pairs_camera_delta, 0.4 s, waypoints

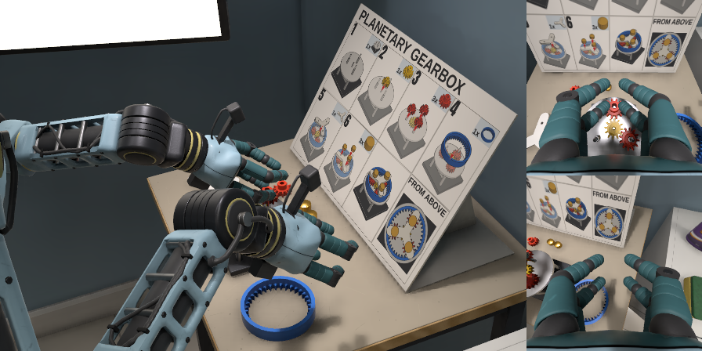R 87 96 898, 62 22 75, 63 43 -65, 26, tips 19 -21 131, 19 21 131, -19 21 131, -19 -21 131. L 11 6 1071, 79 27 55, 36 52 -77, 10, tips 19 13 131, 19 -13 131, -19 -13 131, -19 14 131. Base. Camera 763, -7 -80 -59

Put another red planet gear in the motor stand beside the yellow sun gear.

R: position x=-1 y=-1 z=-1 rotation rx=+0.0 ry=-0.1 rz=+0.0 grip=-1 thumb thumb_x=+0 thumb_y=+0 thumb_z=+0 index index_x=+0 index_y=+0 index_z=+0 middle middle_x=+0 middle_y=+0 middle_z=+0 ring ring_x=+0 ring_y=+0 ring_z=+0 | L: position x=-2 y=+5 z=+1 rotation rx=+1.8 ry=-1.6 rz=-4.6 grip=+1 thumb thumb_x=+0 thumb_y=+0 thumb_z=+1 index index_x=+0 index_y=+0 index_z=+0 middle middle_x=+0 middle_y=+8 middle_z=-4 ring ring_x=+0 ring_y=-8 ring_z=-3 | base forward=+0 left=+0 turn_left=+0.0
